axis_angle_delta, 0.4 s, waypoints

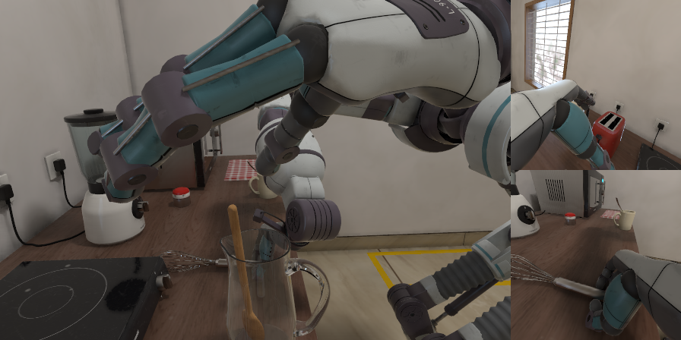R 644 88 0, 46 -1 -89, -2 -100 0, 13, tips 25 34 133, 26 79 135, 9 55 93. L 655 541 411, 71 -28 -64, -56 -77 -29, 119, tips 21 14 152, 30 -130 154, 6 -130 154. Camera 628 753 467, 1 -95 -31, -100 1 -4

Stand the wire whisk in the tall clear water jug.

right position: 0.0 0.0 0.0; gripper: 0.6; thumb: 0.0 0.3 0.0; index: 0.0 -0.6 0.1; middle: 0.0 -0.1 0.0
left position: 0.0 0.0 0.0; thumb: 0.0 0.0 0.0; index: 0.0 0.0 0.0; middle: 0.0 0.0 0.0
